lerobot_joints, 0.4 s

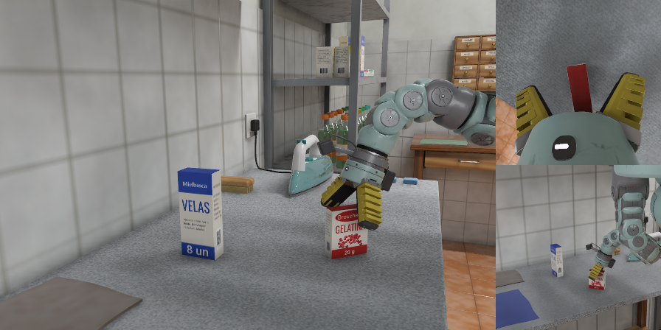R joints 68 -3 24 34 65 -31 -25, 425 -193 74, 40 -2 -91, -5 -100 0, 87. Torso joints 740. Camera 842 400 315, -36 -91 -20, -93 37 -2
{"j1.pos": 67.5, "j2.pos": -2.7, "j3.pos": 24.1, "j4.pos": 34.4, "j5.pos": 64.5, "j6.pos": -30.6, "j7.pos": -25.4, "grip.pos": 100, "t1.pos": 739.8}

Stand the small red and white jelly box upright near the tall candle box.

{"j1.pos": 69.3, "j2.pos": -2.4, "j3.pos": 23.8, "j4.pos": 35.0, "j5.pos": 65.4, "j6.pos": -31.4, "j7.pos": -24.7, "grip.pos": 100, "t1.pos": 719.5}
